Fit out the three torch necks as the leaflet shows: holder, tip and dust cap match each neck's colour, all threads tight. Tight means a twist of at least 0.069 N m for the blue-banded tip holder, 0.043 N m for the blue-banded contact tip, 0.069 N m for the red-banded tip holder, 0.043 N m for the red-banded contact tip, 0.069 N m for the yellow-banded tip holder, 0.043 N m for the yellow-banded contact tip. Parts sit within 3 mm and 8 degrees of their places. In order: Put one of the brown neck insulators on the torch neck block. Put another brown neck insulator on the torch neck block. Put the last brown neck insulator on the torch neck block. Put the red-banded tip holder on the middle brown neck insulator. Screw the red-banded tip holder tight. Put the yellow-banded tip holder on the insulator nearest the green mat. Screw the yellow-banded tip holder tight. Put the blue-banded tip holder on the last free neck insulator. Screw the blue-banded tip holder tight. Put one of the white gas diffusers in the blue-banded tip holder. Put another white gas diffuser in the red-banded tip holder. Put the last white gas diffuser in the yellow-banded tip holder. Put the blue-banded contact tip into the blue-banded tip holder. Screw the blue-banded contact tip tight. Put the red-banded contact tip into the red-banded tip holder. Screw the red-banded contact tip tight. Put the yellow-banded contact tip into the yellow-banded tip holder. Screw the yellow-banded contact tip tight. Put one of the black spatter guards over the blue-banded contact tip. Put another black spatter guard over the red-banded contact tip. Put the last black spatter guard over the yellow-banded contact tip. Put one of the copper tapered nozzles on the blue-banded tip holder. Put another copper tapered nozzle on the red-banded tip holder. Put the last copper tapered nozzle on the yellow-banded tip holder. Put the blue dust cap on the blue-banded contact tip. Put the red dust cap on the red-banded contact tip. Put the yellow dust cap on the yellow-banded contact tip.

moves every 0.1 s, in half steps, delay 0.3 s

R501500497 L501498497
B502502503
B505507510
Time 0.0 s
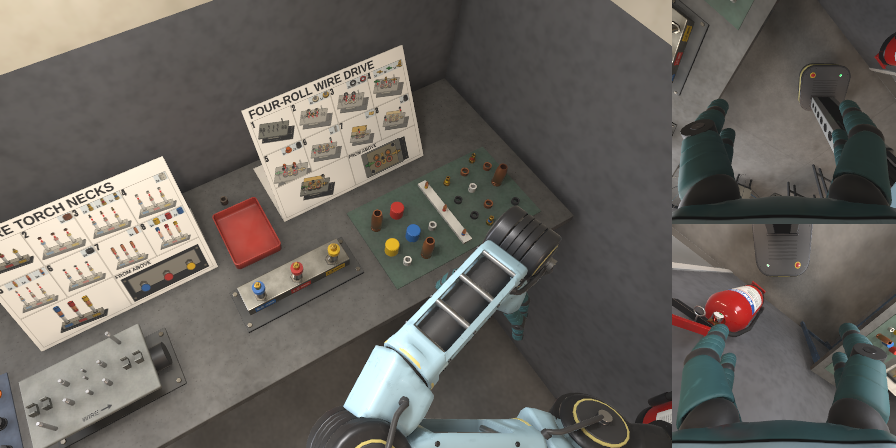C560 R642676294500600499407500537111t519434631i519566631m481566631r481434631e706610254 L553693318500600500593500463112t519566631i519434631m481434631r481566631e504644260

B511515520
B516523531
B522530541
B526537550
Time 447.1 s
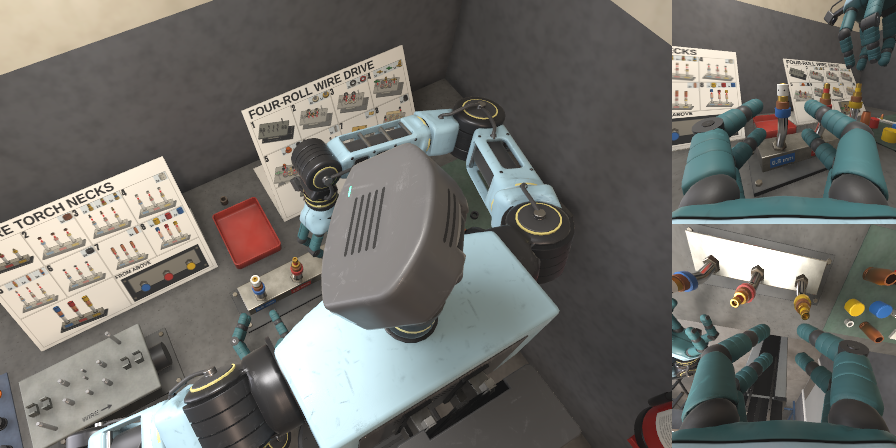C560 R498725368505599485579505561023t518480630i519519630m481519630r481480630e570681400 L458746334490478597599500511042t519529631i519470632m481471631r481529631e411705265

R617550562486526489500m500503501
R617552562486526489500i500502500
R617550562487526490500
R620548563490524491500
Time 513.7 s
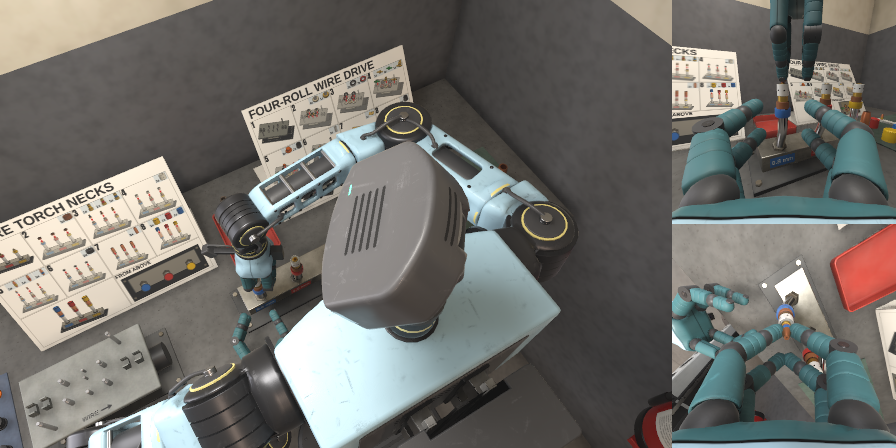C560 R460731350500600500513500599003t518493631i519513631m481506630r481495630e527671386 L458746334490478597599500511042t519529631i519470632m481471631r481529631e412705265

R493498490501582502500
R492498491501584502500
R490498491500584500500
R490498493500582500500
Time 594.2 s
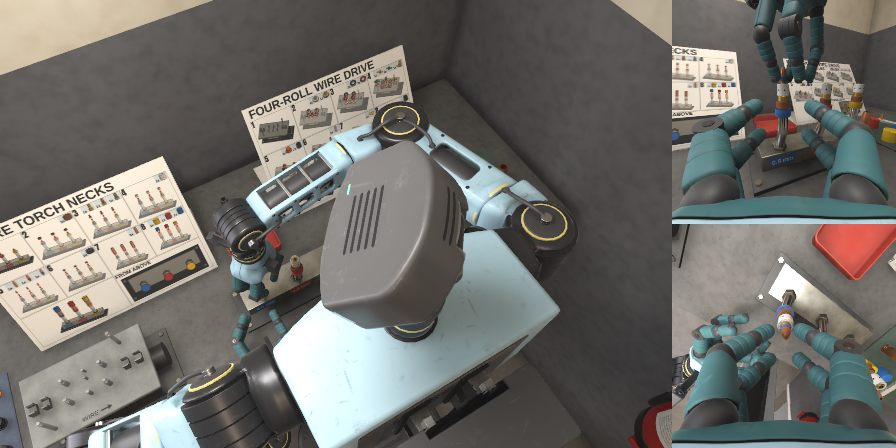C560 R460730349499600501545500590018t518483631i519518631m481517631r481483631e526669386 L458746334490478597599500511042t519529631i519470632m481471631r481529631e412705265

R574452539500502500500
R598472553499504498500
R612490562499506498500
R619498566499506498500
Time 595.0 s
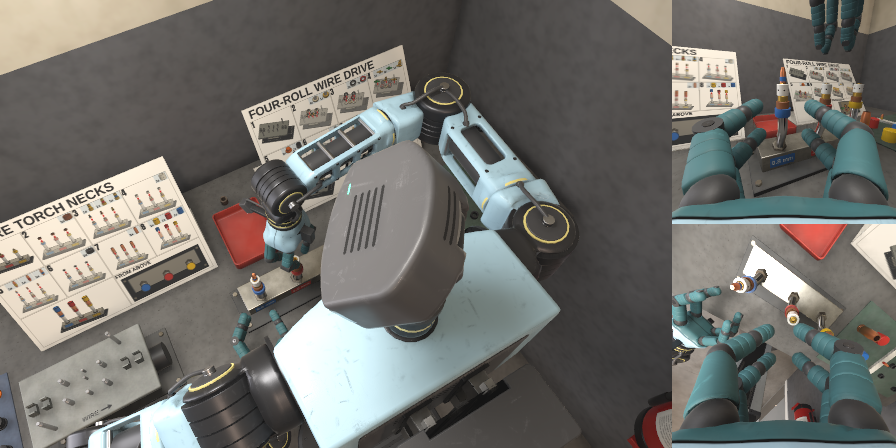C560 R480719360498600501547500588018t518483631i519518631m481517631r481483631e550664399 L458746334490478597599500511042t519529631i519470632m481471631r481529631e412705265

R621508567i500501500
R619516566501508497500
R618530564
R617542562500506496500
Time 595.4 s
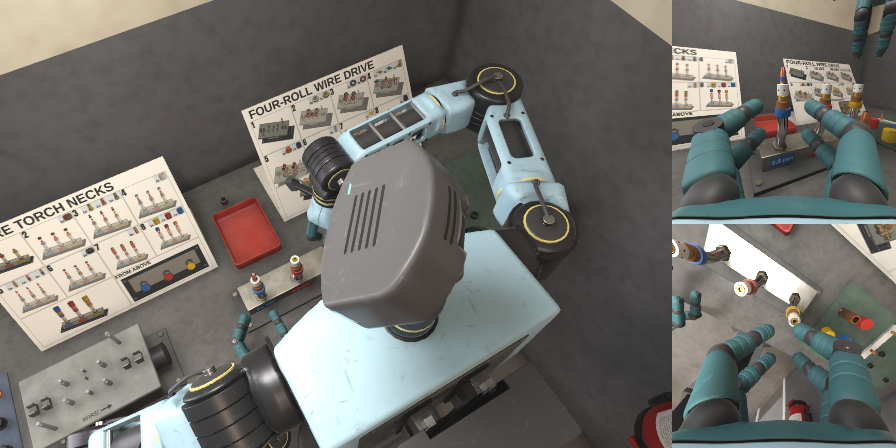C560 R502719372498600500551501586018t518483631i519517631m481517631r481483631e573665401 L458746334490478597599500511042t519529631i519470632m481471631r481529631e412705265

R615548563498506496500
R612550562499508498500
R611550563
R611552563502506499500
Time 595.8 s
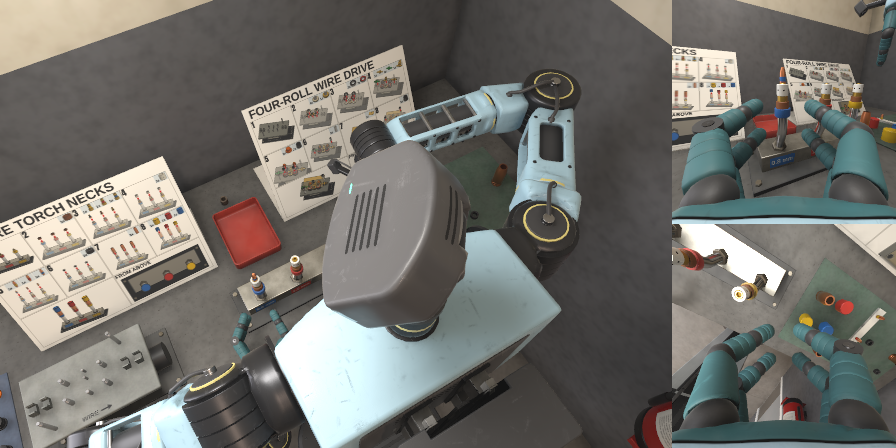C560 R518724382498600500553501585018t518483631i519517631m481517631r481483631e596667396 L458746334490478597599500511042t519529631i519470632m481471631r481529631e412705265

R612552562501506497500
R612550562501506497500
R613548564501506497500
R611546565502506499500
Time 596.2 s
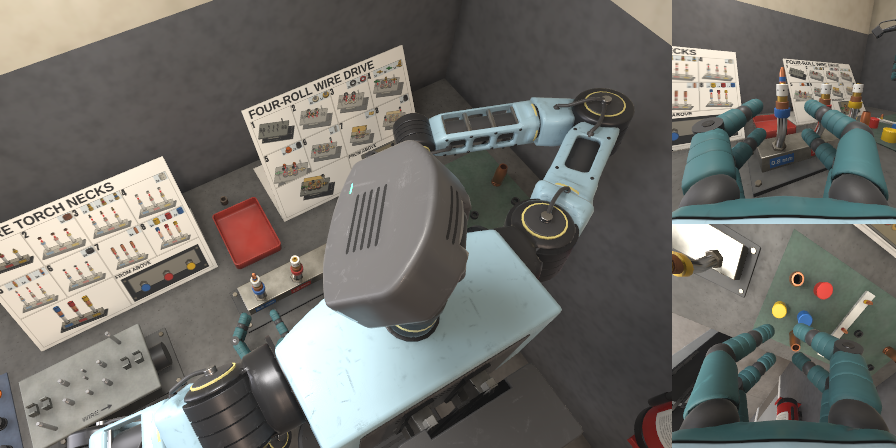C560 R535732392498600500556501583018t518483631i519518631m481517631r481483631e614668385 L458746334490478597599500511042t519529631i519470632m481471631r481529631e412705265

R611548565502508499500
R606552562502508499500
R587568549
R562580536502506499500
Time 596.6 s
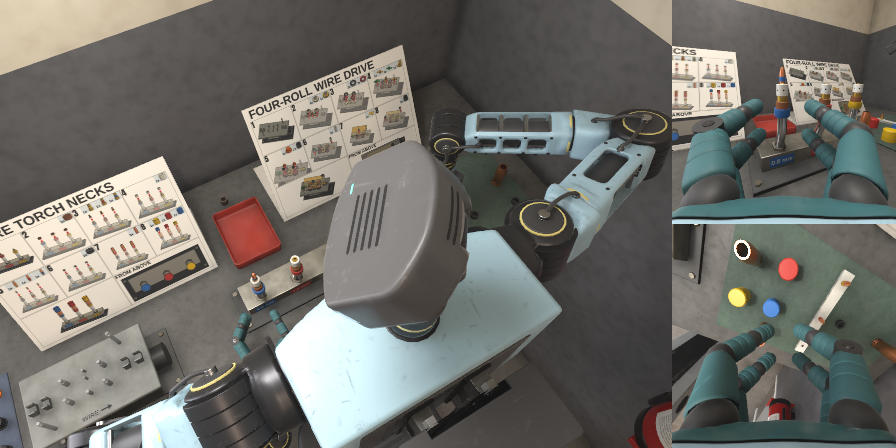C560 R553740402499600499559501581018t518483631i519518631m481517631r481483631e624667375 L458746334490478597599500511042t519529631i519470632m481471631r481529631e412705265

R534584518
R513578505
R503562497
R499544494
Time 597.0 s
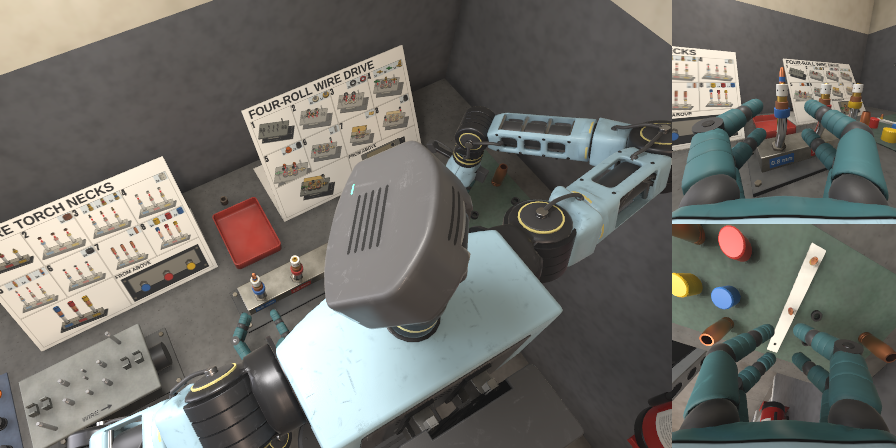C560 R567752411499600499562501579018t518483631i519518631m481517631r481483631e626667372 L458746334490478597599500511042t519529631i519470632m481471631r481529631e412705265

R499526494
hold
R499504498
hold
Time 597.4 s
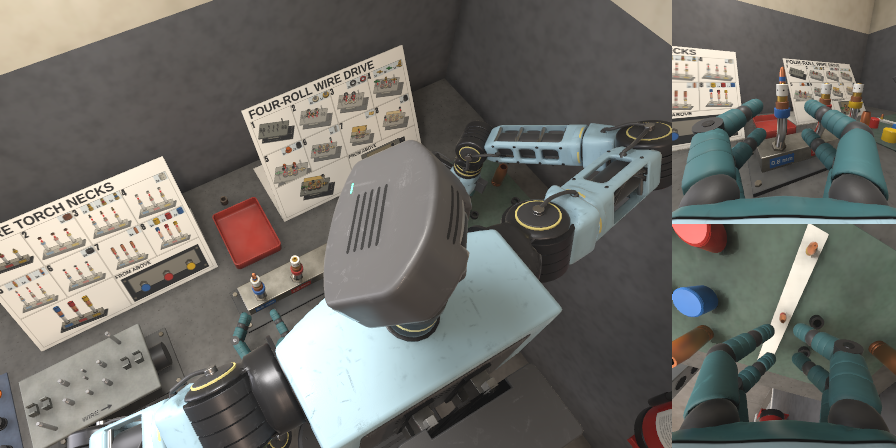C560 R568762411499600500562501578018t518483631i519518631m481517631r481483631e624669374 L458746334490478597599500511042t519529631i519470632m481471631r481529631e412705266

hold
hold
hold
hold
hold
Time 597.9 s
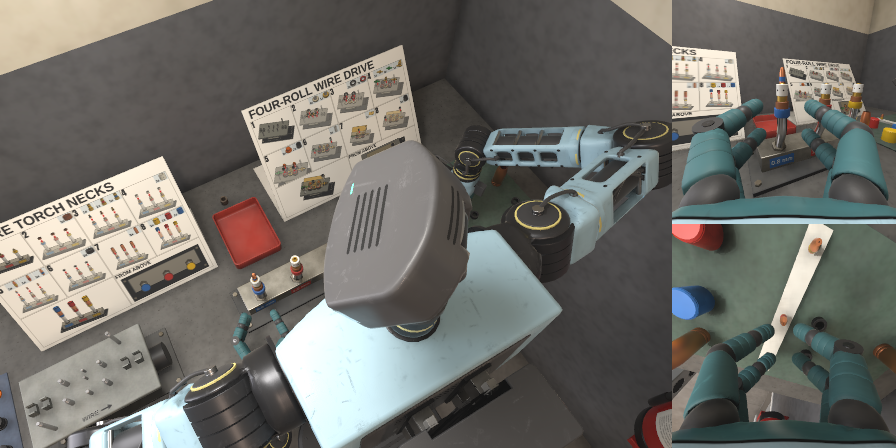C560 R568763411499600500562500578018t518483631i519518631m481517631r481483631e624670375 L458746334490478597599500511042t519529631i519470632m481471631r481529631e412705266

R499498498
R497498497
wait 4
R499502498
R499506498
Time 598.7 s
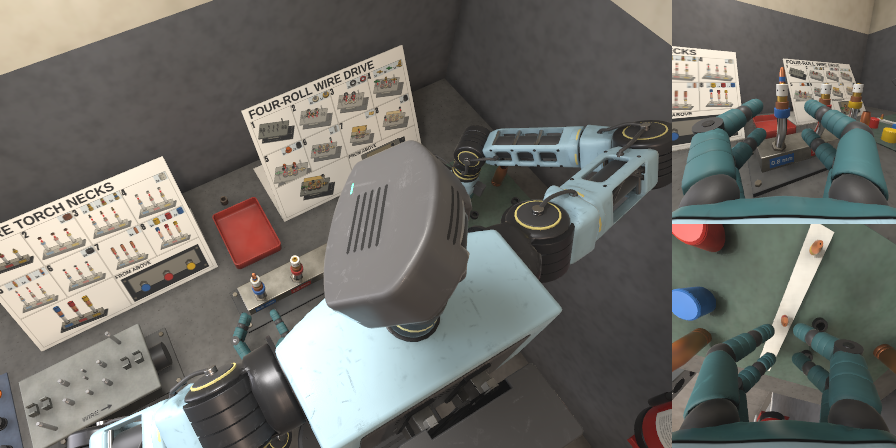C560 R567763411499600500562500578018t518483631i519518631m481517631r481483631e624670375 L458746334490478597599500511042t519529631i519470632m481471631r481529631e412705266

R499510498
R497512499
R497514497
R498514496
R500514496
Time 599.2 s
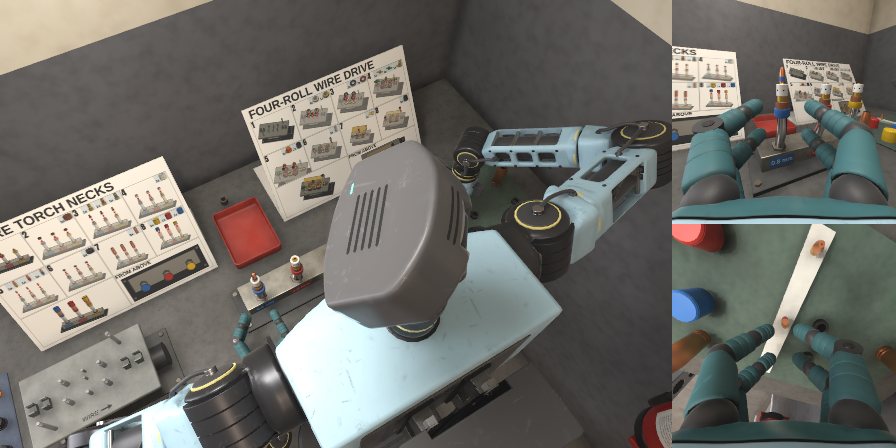C560 R567764411499600500562500578018t518483631i519518631m481517631r481483631e623670375 L458746334490478597599500511042t519529631i519470632m481471631r481529631e412705266

R499514498
R499514498
R500514500
R500512500
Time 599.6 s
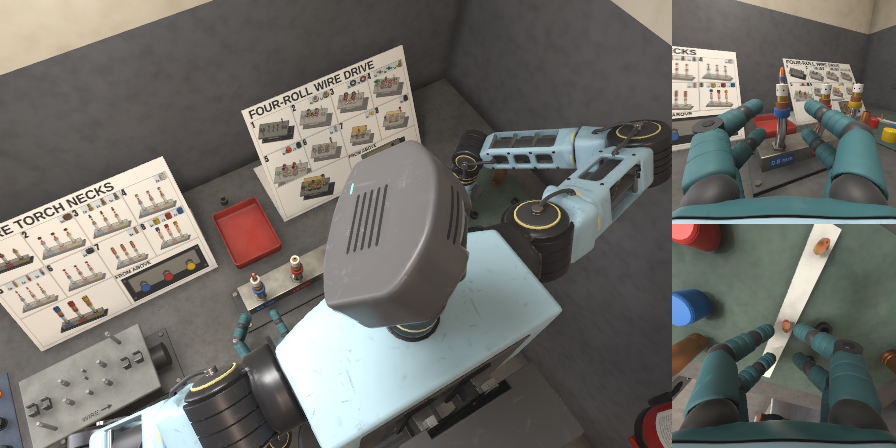C560 R567766411499600500562500578018t518483631i519518631m481517631r481483631e622671376 L458746334490478597599500511042t519529631i519470632m481471631r481529631e412705266

R502510499
R501508497
hold
R499502498
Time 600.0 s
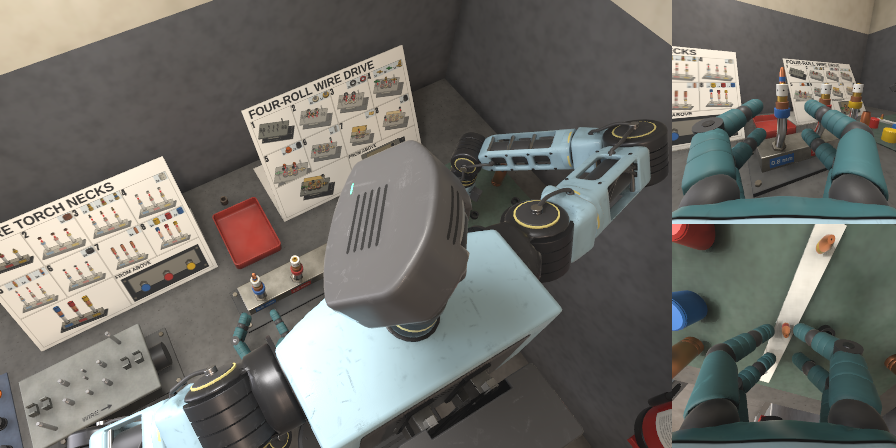C560 R567769411499600500562500578018t518483631i519518631m481517631r481483631e622672377 L458746334490478597599500511042t519529631i519470632m481471631r481529631e412705266

hold
hold
hold
R501498497
hold
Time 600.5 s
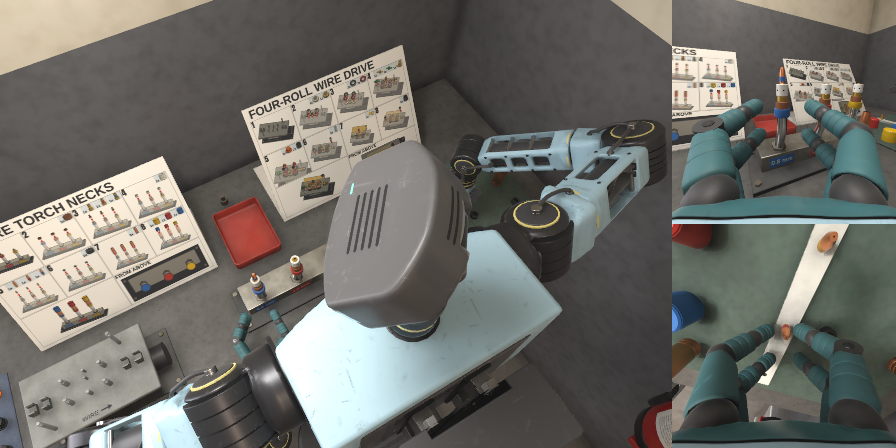C560 R567769411499600500562500578018t518483631i519518631m481517631r481483631e621672377 L458746334490478597599500511042t519529631i519470632m481471631r481529631e412705266

hold
R501500497
Rt500504500i500495500m500496500r500504500
hold
Rt500504500i500495500
Rt500504500i500495500m500496500r500504500
Rt500504500i500495500m500496500r500504500
Rt500504501i500495500
Rt500499500i500500499m500496500r500504500
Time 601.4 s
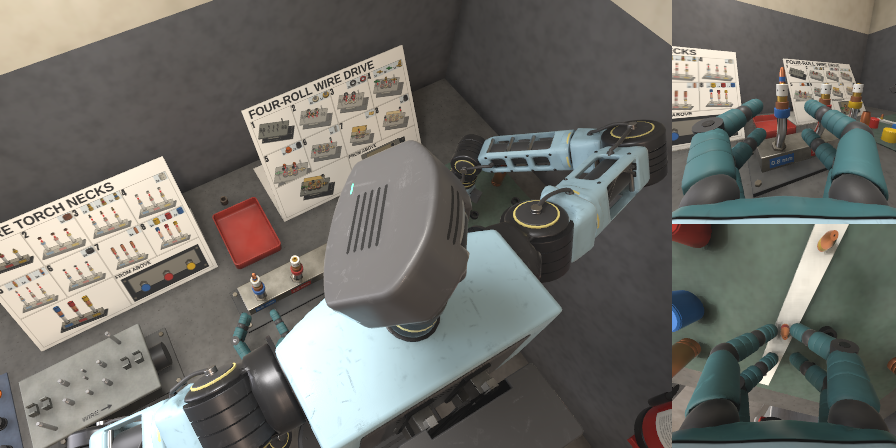C560 R567770411499600500562500578009t518487631i519512631m481513631r481487631e621672377 L458746334490478597599500511042t519529631i519470632m481471631r481529631e412705266

Ri500500499m500496500r500504500
Rr500504500
Rm500496501r500504501
Rt500501500i500498500m500499500r500501500
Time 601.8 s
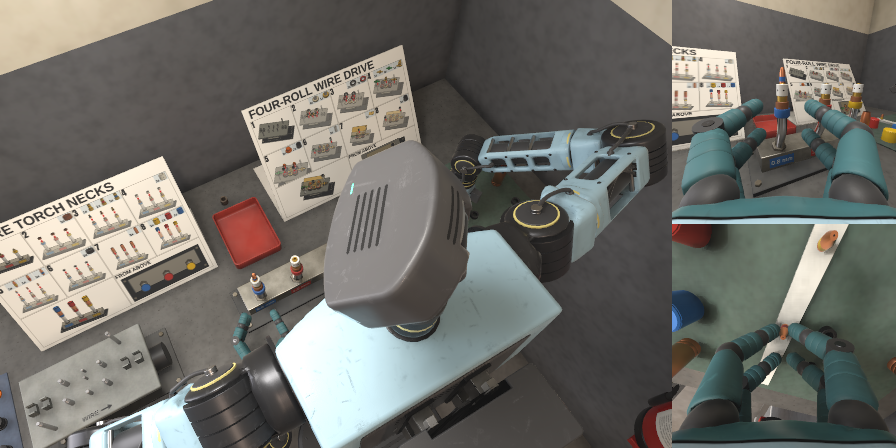C560 R567770411499600500562500578007t518488632i519512632m481509631r481490631e621672377 L458746334490478597599500511042t519529631i519470632m481471631r481529631e412705266

Rt500505498i500493497m500495497r500505497
Rt500508497i500487495m500489494r500510494
Rt500510496i500485493m500487493r500513493
Rt500508497
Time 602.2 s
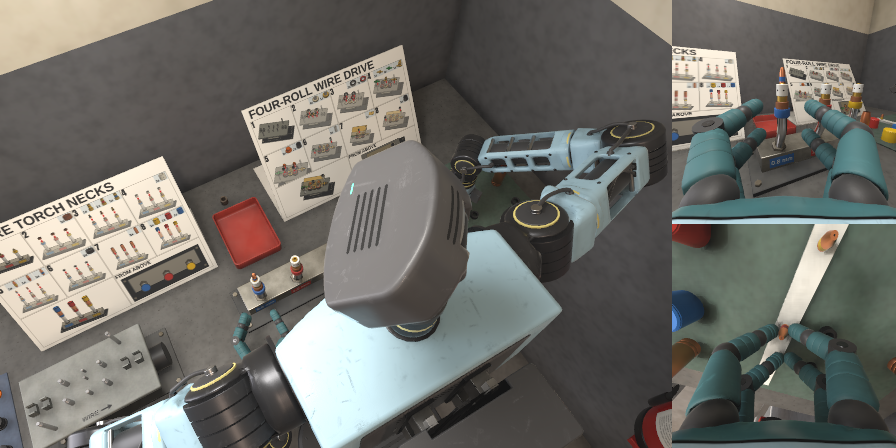C560 R567770411499600500562500578008t518488631i519512631m481507631r481493631e621672377 L458746334490478597599500511042t519529631i519470632m481471631r481529631e412705266

Rt500508497
hold
hold
R501494497
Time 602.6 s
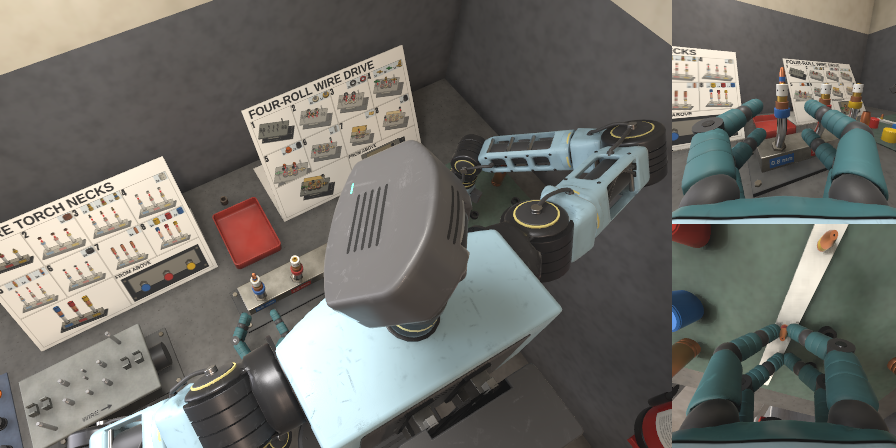C560 R567770411499600500562500578004t518490630i519510631m481506630r481494630e621672377 L458746334490478597599500511042t519529631i519470632m481471631r481529631e412705266

R501490497
R501480497
R501468497
R499454498
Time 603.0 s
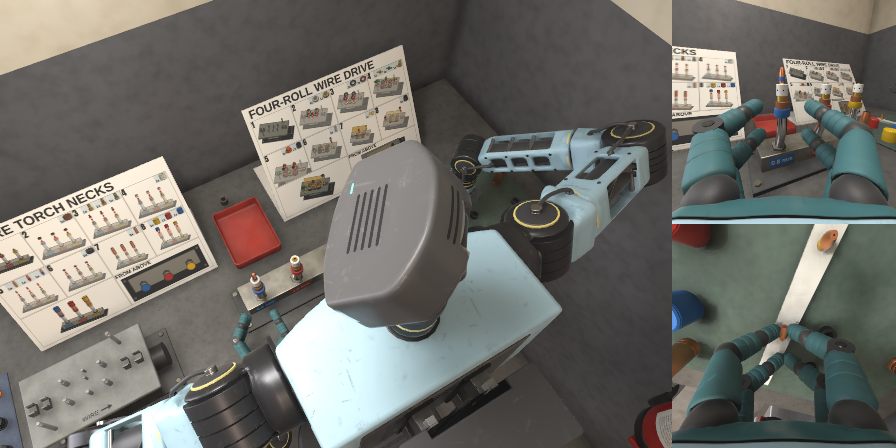C560 R567769411499600500562500578004t518490630i519510631m481506630r481494630e622672377 L458746334490478597599500511042t519529631i519470632m481471631r481529631e412705266

R499442498500498500500
R499430498500484500500
R498420496500470500500
R490416491500456500500
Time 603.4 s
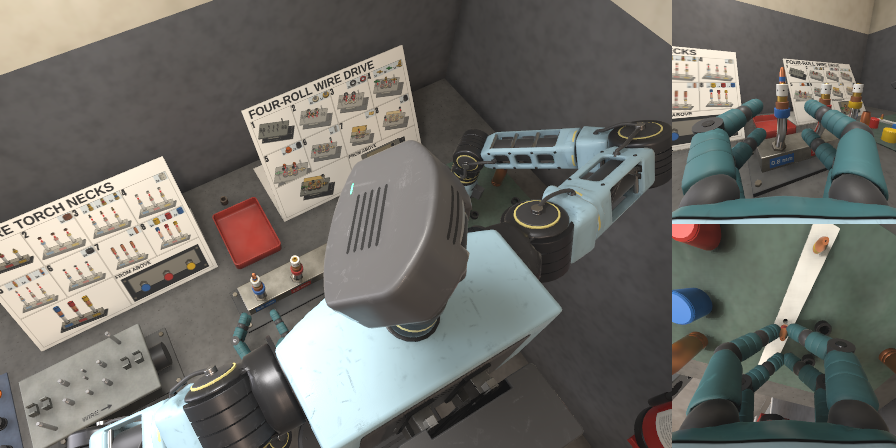C560 R567763411499600500562500578004t518490630i519510631m481506630r481494630e624670375 L458746334490478597599500511042t519529631i519470632m481471631r481529631e412705265

R476420484499452498500
R457432477499450498500
R441444471499450498500
R431456467500448500500
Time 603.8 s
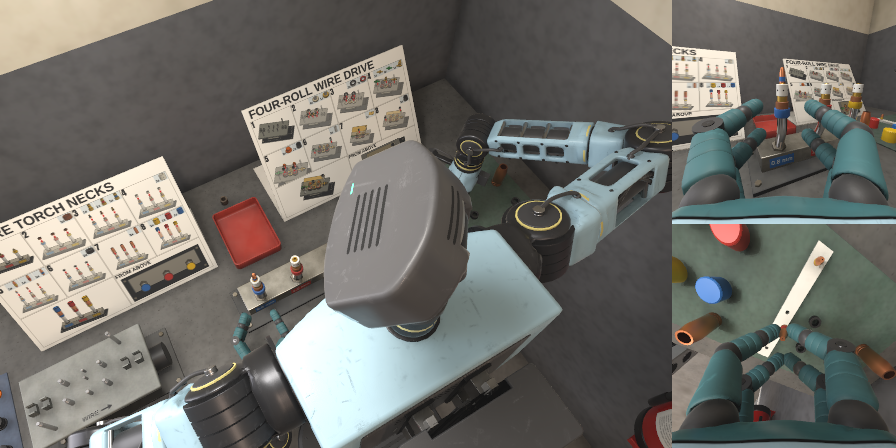C560 R566750410499600501546500589004t518490630i519510631m481506630r481494630e626667372 L458746334490478597599500511042t519529631i519470632m481471631r481529631e412705266

R426462465498448501500
R422466462498448501500e463502545
R420468463500450500500e456500550
R421468460500450500500
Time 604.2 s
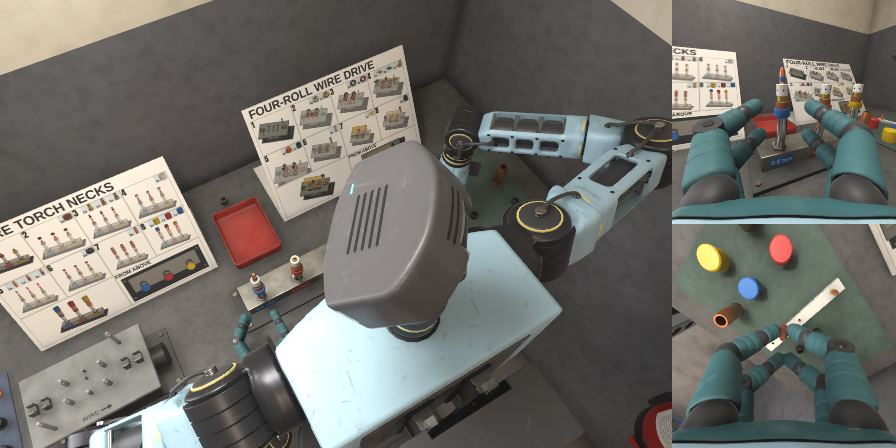C560 R554741405499600500515500599004t518490630i519510631m481506630r481494630e624668375 L458746334490478597599500511042t519529631i519470632m481471631r481529631e412705266

R424468461500450500500
R426466461500450500500
R428468460500450500500
R426470461500450500500
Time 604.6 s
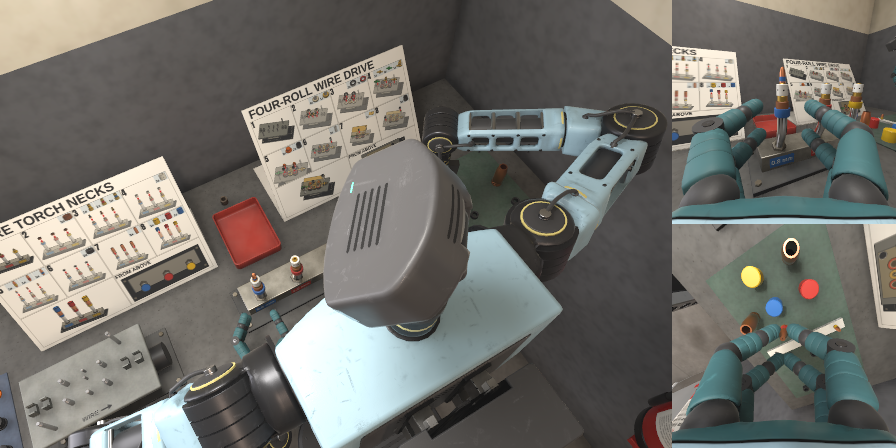C560 R541736399500600500487500599004t518490630i519510631m481506630r481494630e616668383 L458746334490478597599500511042t519529631i519470632m481471631r481529631e412705266

R427470462500450500500e432494545
R426470461499450503500e431492541
R428470460498448501500e426490539
R428470460499448503500e426492535
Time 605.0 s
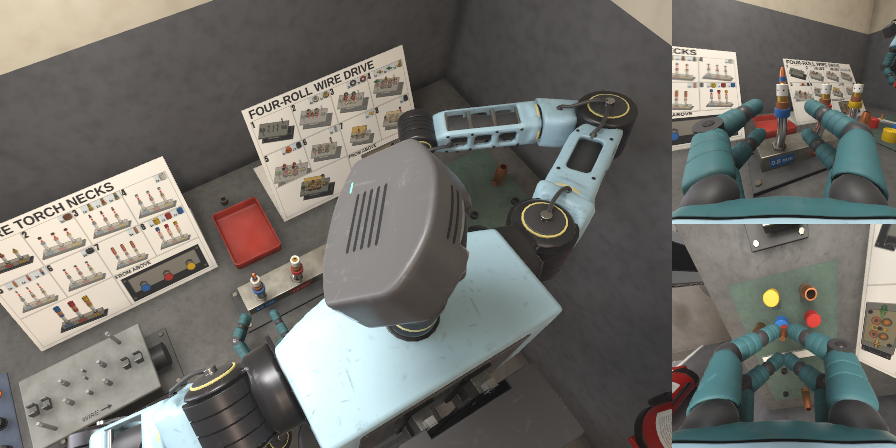C560 R531732393500600500464500593004t518490630i519510631m481506630r481494630e606668391 L458746334490478597599500511042t519529631i519470632m481471631r481529631e412704266

R428470460500450500500
R426472461501450502500
R425474459500450500500
R421478459501450502500
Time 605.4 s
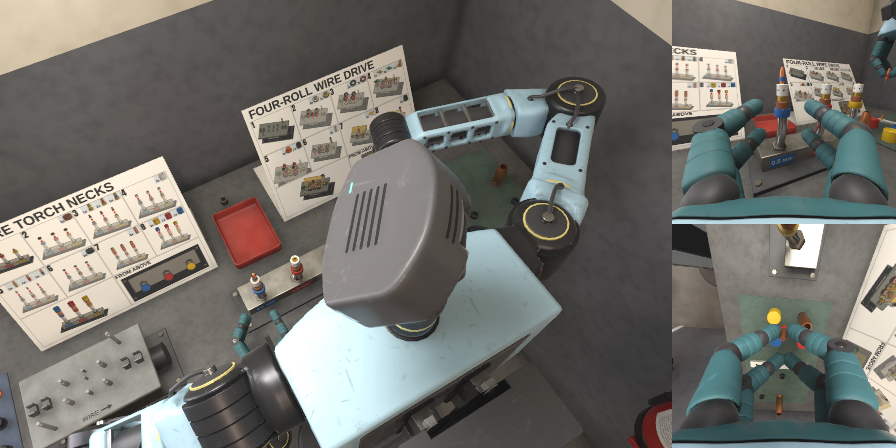C560 R517727387500600500436500577004t518490630i519510630m481506630r481494630e595666397 L458746334490478597599500511042t519529631i519470632m481471631r481529631e412705266

R420482457500450500500
R419488455500450500500
R420492457498450501500
R420496457499450503500
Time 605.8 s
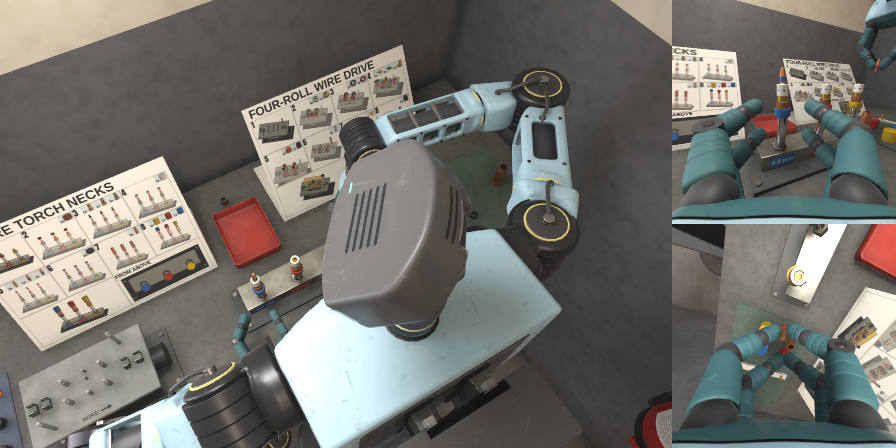C560 R505724380501600500417500556004t518490630i519510630m481506630r481494630e580666401 L458746334489478597599500511042t519529631i519470632m481471631r481529631e412705266

R421498459499450503500
R421500459501448502500
R421502459501448502500
R426506461501448502500
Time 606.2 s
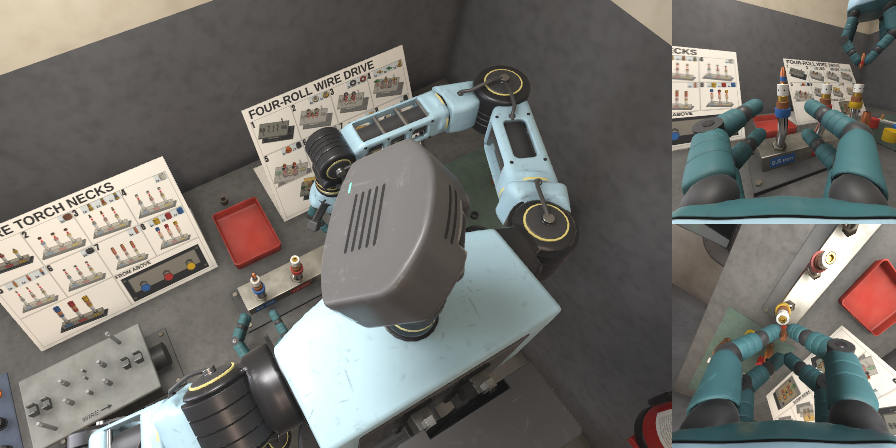C560 R493723374501600500406501534004t518490630i519510630m481506630r481494630e564666401 L458746334489478597599500511042t519529631i519470632m481471631r481529631e412705266

R435510465501452502500
R452518475501466502500
R469524483
R485524491
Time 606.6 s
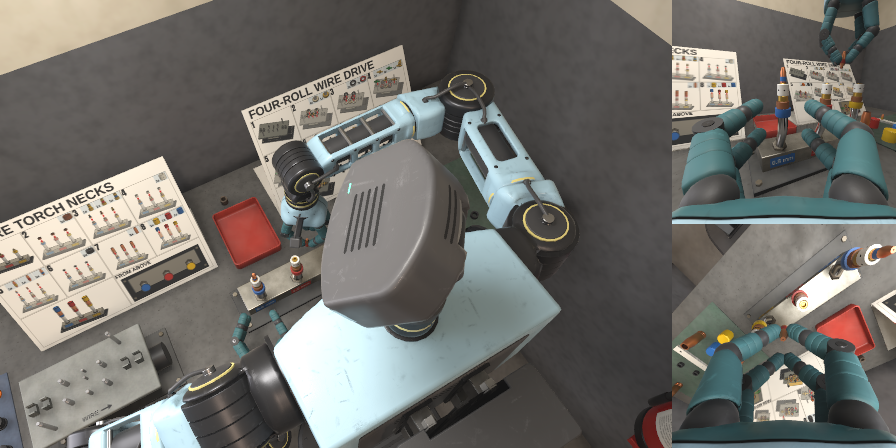C560 R480724368501600500400501506004t518490630i519510630m481506630r481494630e550666399 L458746334489478597599500511042t519529631i519470632m481471631r481529631e412705266

R496520495
Rt500505498i500491496m500492496r500508496
R502506499t500502499i500494498m500496498r500504498
hold
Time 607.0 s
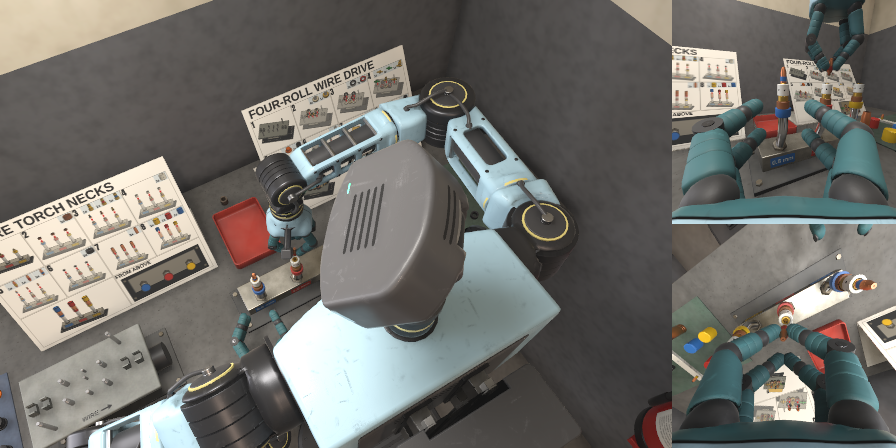C560 R476728366501600500400501498004t518490630i519510630m481506630r481494630e546668397 L458746334490478597599500511042t519529631i519470632m481471631r481529631e412705266

hold
hold
hold
hold
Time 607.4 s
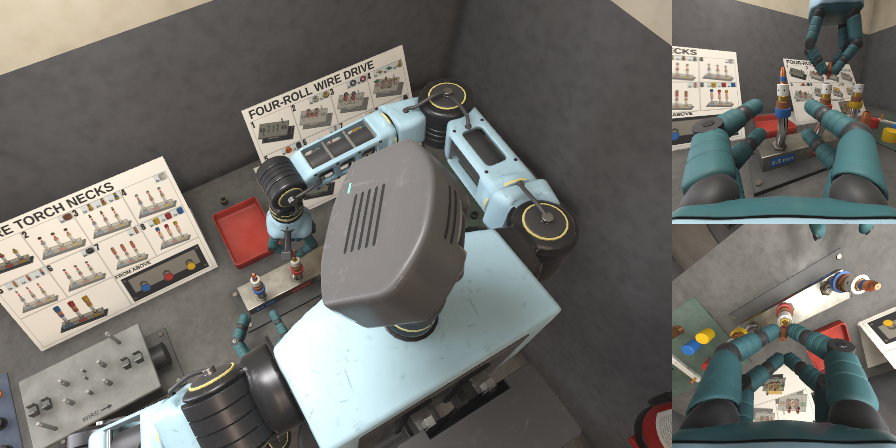C560 R476728366500600500400500498005t518489630i519510631m481506630r481494630e546668397 L458746334490478597599500511042t519529631i519470632m481471631r481529631e412704266

R504498500
R506498499
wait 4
R502500499
R502502499
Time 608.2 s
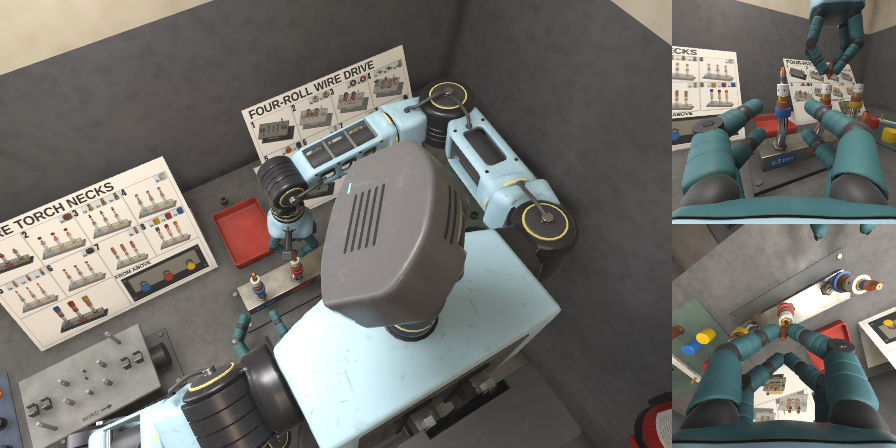C560 R476728366500600500400500498005t518489630i519510631m481506630r481494630e546668397 L458746334490478597599500511042t519529631i519470632m481471631r481529631e412704266

R502504499
R502504499
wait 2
R504500498
hold
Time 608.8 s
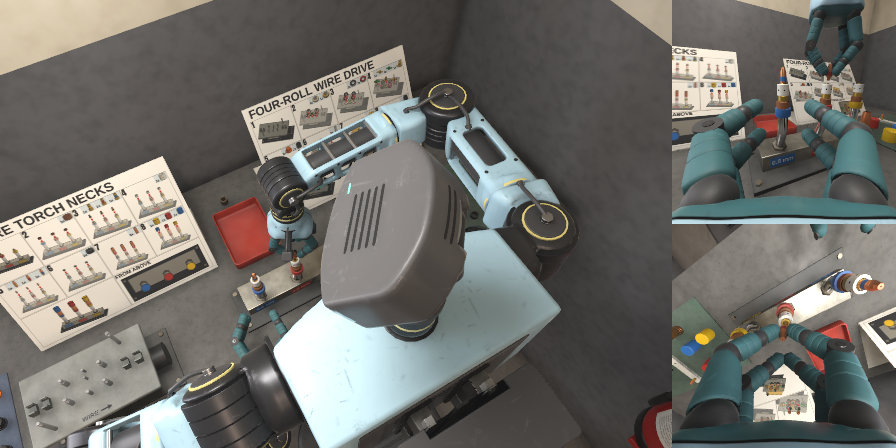C560 R476729366500600500400500498005t518489630i519510631m481506630r481494630e546669397 L458746334490478597599500511042t519529631i519470632m481471631r481529631e412704266

hold
R501500497
R500500496
hold
R501500497
R501500497
hold
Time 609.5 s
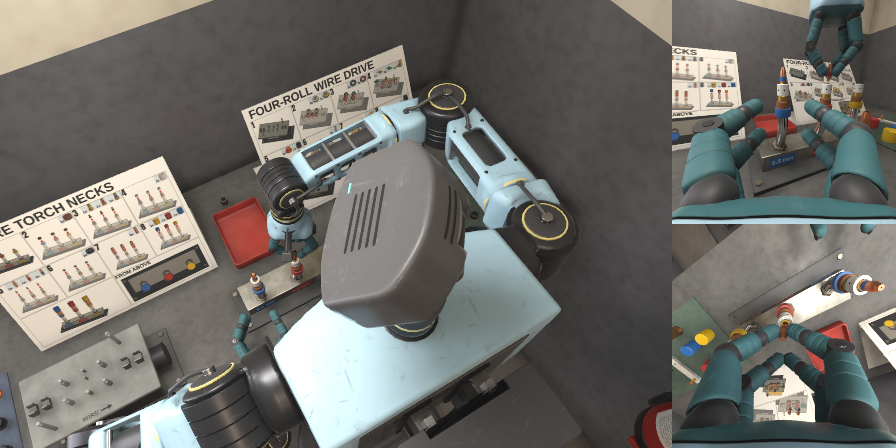C560 R476729366500600500400500498005t518489630i519510631m481506630r481494630e545669397 L458746334490478597599500511042t519529631i519470632m481471631r481529631e412704266

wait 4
R504500500
hold
hold
R503502501
hold
